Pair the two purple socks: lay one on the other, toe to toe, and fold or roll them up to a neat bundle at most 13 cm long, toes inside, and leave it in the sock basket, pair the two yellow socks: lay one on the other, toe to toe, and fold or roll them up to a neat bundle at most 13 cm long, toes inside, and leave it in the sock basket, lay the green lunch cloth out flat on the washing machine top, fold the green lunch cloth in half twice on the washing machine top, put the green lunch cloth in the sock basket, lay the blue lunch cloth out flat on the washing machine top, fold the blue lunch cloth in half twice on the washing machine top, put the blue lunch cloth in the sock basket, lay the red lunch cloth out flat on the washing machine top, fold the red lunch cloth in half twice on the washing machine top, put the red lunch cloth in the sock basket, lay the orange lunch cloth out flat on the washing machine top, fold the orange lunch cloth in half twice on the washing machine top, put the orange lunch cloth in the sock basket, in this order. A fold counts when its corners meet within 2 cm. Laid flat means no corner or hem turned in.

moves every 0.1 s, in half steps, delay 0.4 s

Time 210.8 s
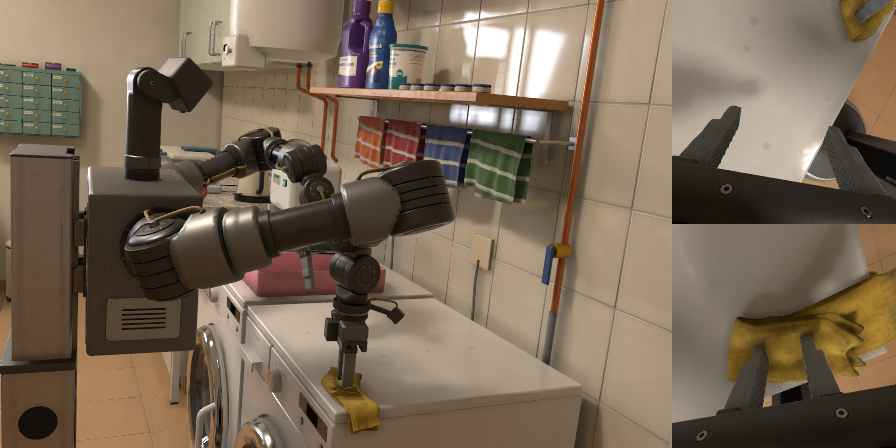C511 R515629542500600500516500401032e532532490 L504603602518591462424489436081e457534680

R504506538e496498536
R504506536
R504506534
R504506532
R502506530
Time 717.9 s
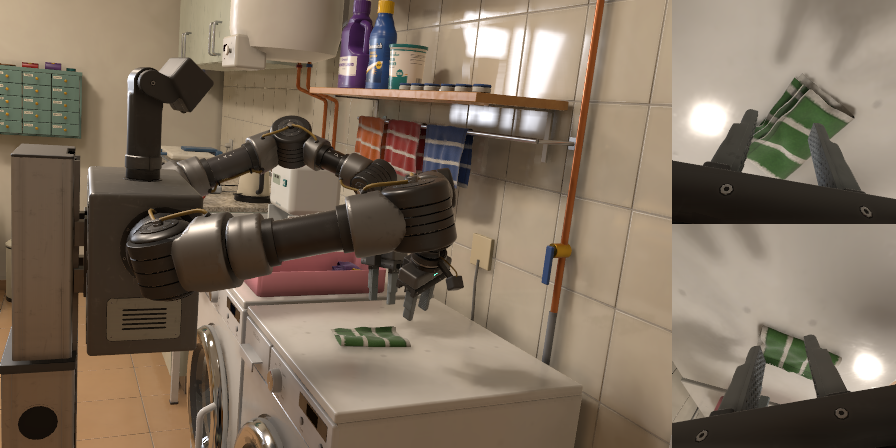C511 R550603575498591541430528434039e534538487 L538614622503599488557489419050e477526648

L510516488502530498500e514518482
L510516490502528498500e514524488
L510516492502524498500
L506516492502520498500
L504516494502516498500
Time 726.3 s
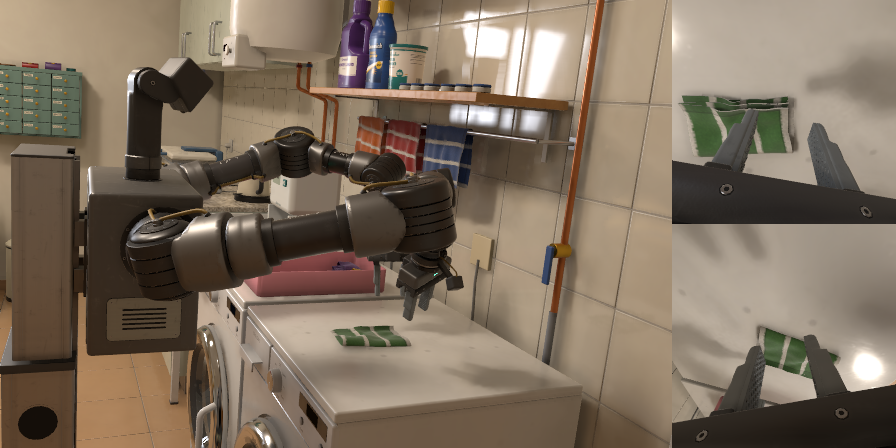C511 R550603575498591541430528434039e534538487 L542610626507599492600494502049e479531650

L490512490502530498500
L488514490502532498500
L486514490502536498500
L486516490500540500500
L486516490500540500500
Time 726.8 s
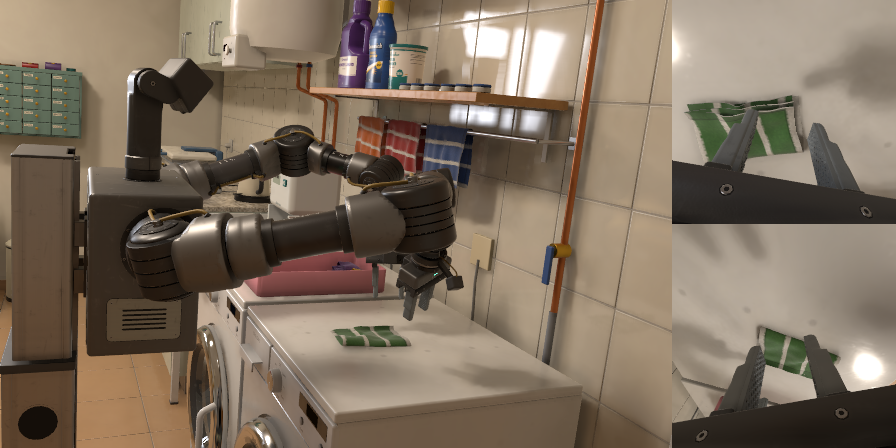C511 R550603575498591541430528434039e534538487 L541612625505599491599494486049e478531650

L488518488502540500500
L486516488502540498500
L488516490502538498500
L488514492500538498500
L490514492500534498500
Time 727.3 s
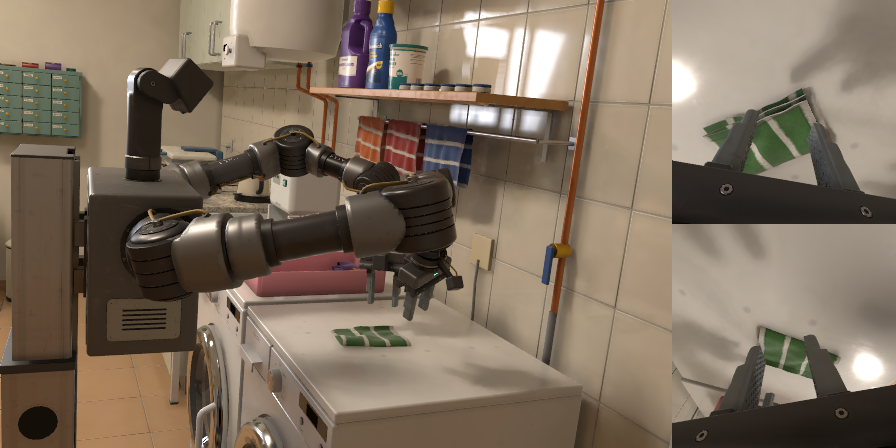C511 R550603575498591541430528434039e534538487 L537616622503600491589493455049e478531650

L490512492500530498500
L492512494500526500500
L492510494500526500500e502494494
L494510494500526498500
L494510494500526496500
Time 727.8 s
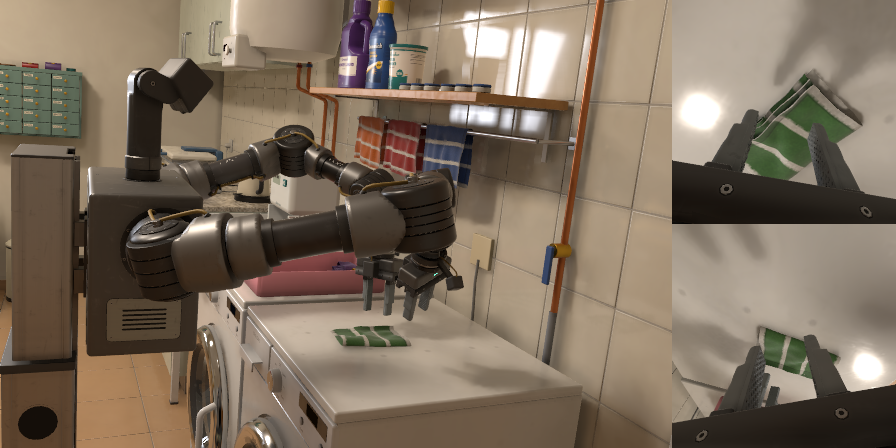C511 R550603575498591541430528434039e534538487 L534620620502600491570492429049e478531651

L494512494500526498500
L494512496500526498500
L496510496500524498500
L496510496502522498500
L494510496502522498500
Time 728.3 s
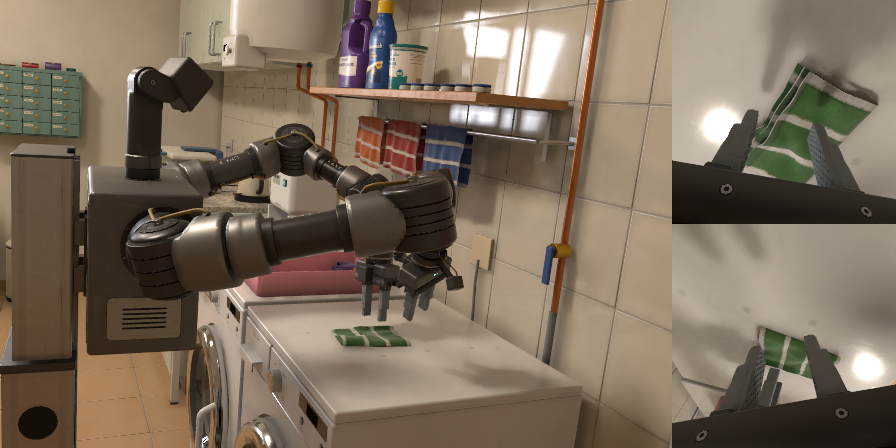C511 R550603575498591541430528434039e534538487 L533623618502600491551492415049e478530650

L496508496500520498500
L496506496500516498500
L498506498500514498500
L498504498500510498500
L498502498500506500500
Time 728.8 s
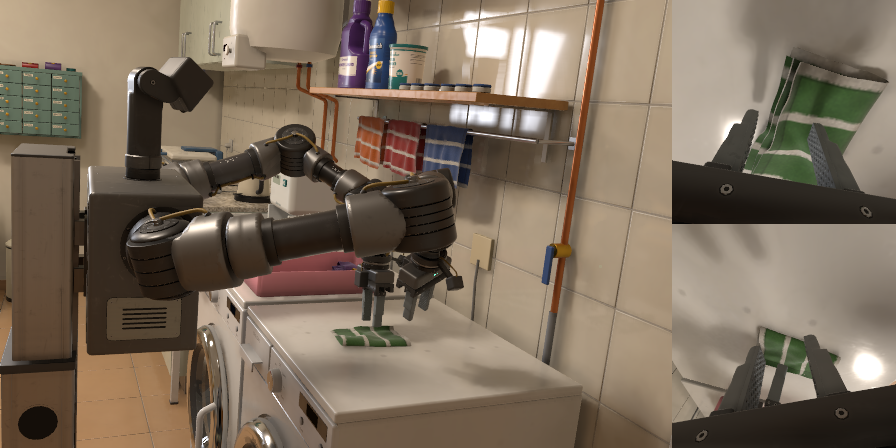C511 R550603575498591541430528434039e534538487 L531626617501600492532492406049e479531649

hold
L500500500500502500500
L500500500
hold
hold
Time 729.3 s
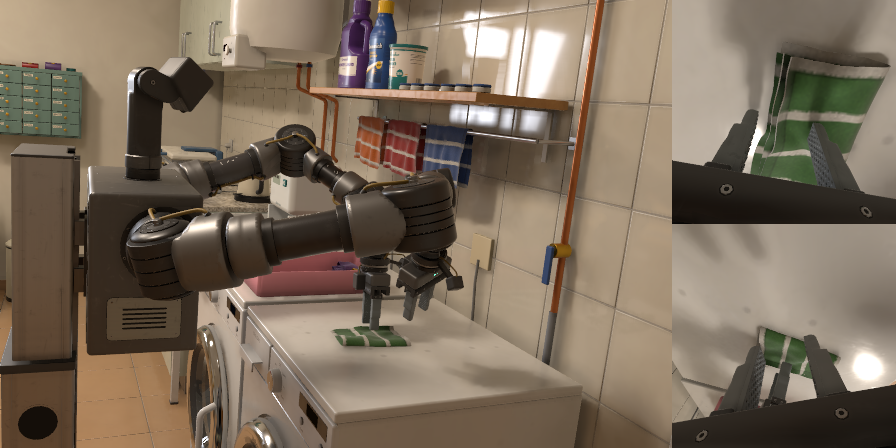C511 R550603575498591541430528434039e534538487 L531627617501600492524491403049e479531649

L500502500
L500506500
L500510500
L500512500
L498512500
L498512500
L500510500
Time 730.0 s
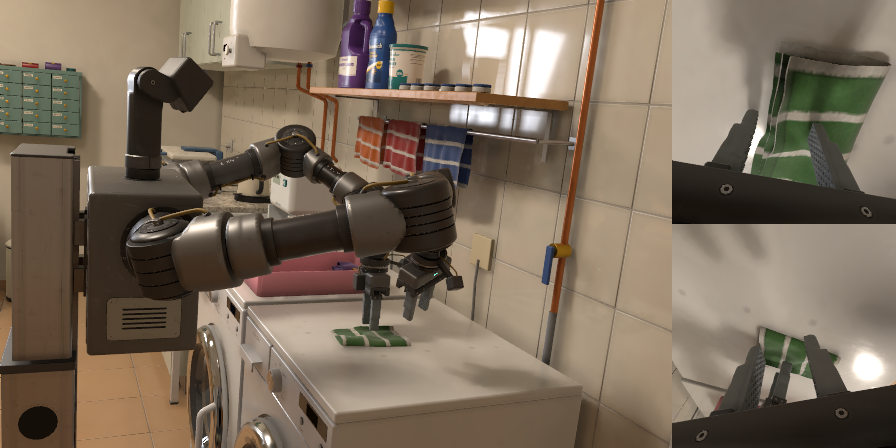C511 R550603575498591541430528434039e534538487 L531627617501600491523491403049e479531649

L500508500500500500496
L500504498
L500502496498500498491
L502502492496500498500
L502500492496500500494
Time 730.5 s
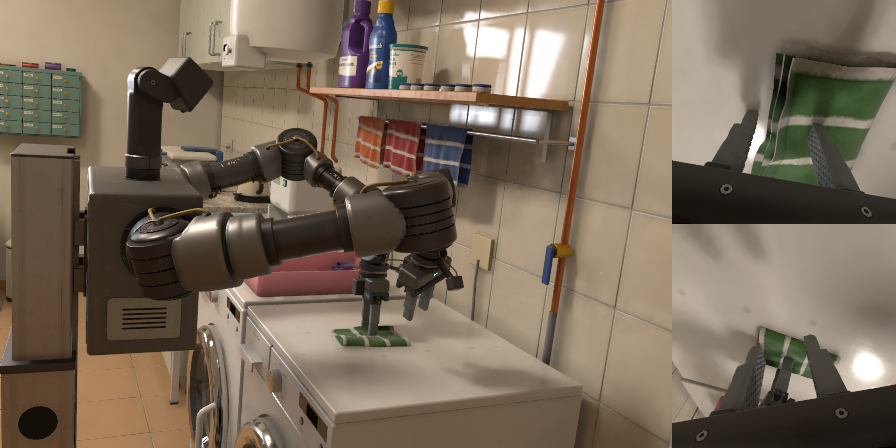C511 R550603575498591541430528434039e534538487 L531630617501600491523491403049e480533649

L502502492496500500500
L502500492496500500493
L502502492494500498500
L502500492494500498495
L502500494494500498500
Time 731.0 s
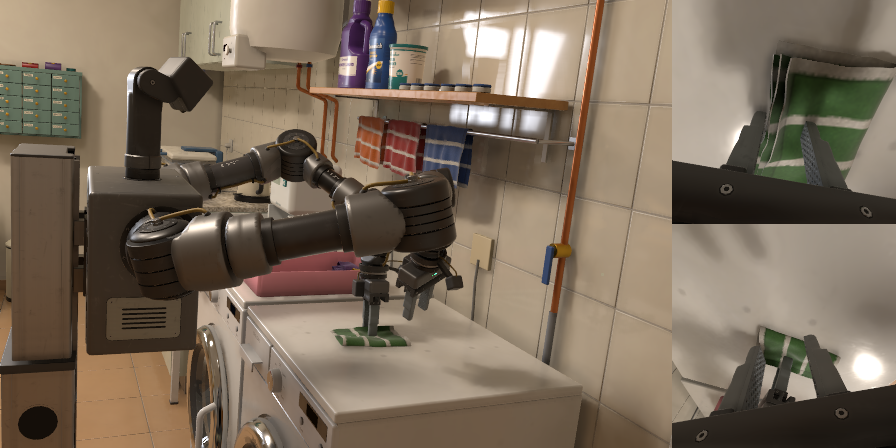C511 R550603575498591541430528434039e534538487 L531631616502599490523490403035e479534650

L502500492494500498495
L502502494492500498500
L500500494492500498494
L500502494492500498500
L502502494494500498496
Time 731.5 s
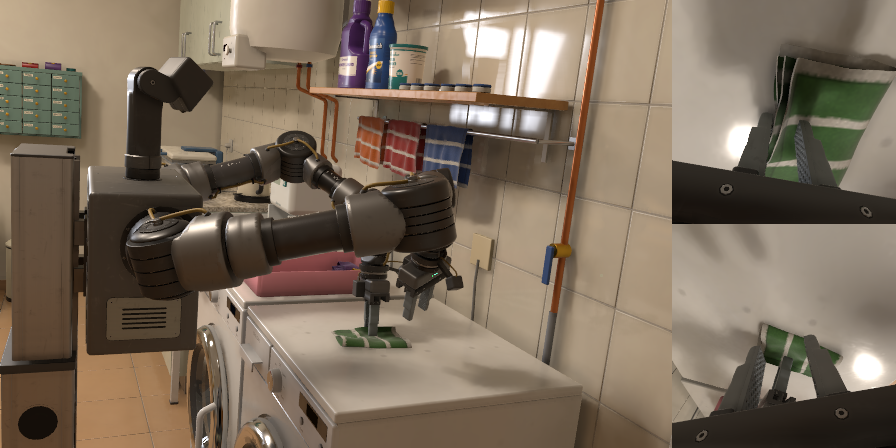C511 R550603575498591541430528434039e534538487 L532630614503599486523485404019e479535652

L502502494
L502504494500500500496
L502504494
L500506492500500502500
L500508494
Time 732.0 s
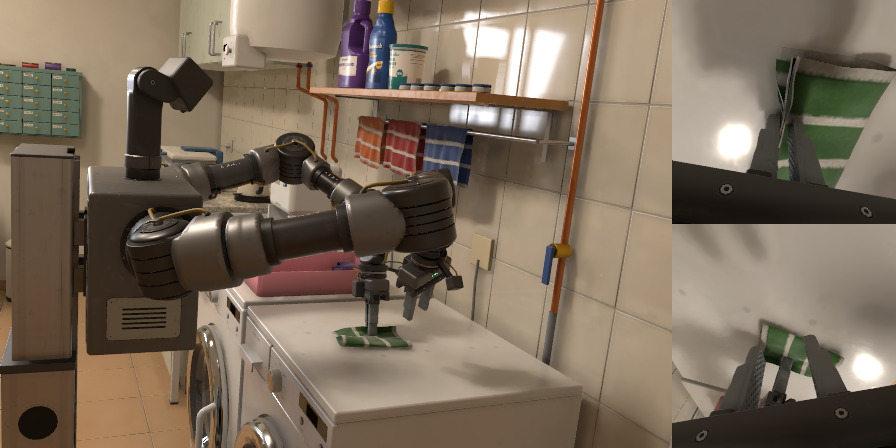C511 R550603575498591541430528434039e534538487 L532630613505598480523479405011e478536655

L502508494
hold
hold
hold
hold
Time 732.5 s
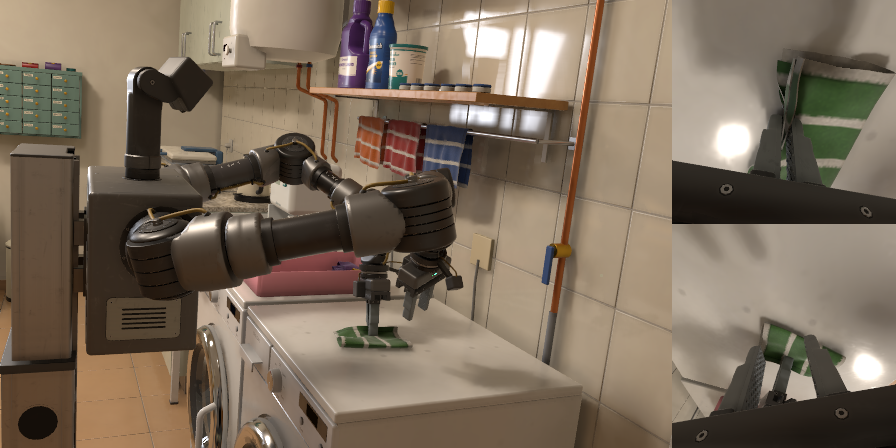C511 R550603575498591541430528434039e534538487 L532630611505598479523479405007e478536654

hold
L498504500
L500500502
L500494506
L498486508
L498478510
L498472510e490476500
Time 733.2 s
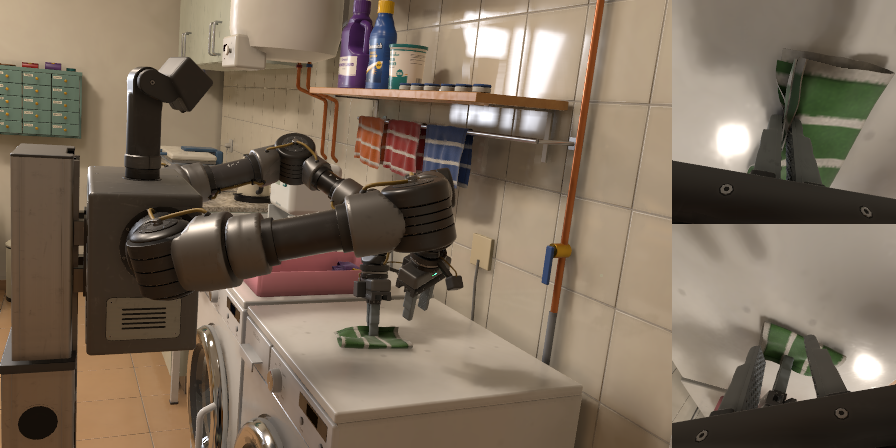C511 R550603575498591541430528434039e534538487 L532630611505598479523479405006e479536654

L498468512502498500500
L498466514502496502500
L496460516504492502500
L494458520504490504500
L494454522506488504500
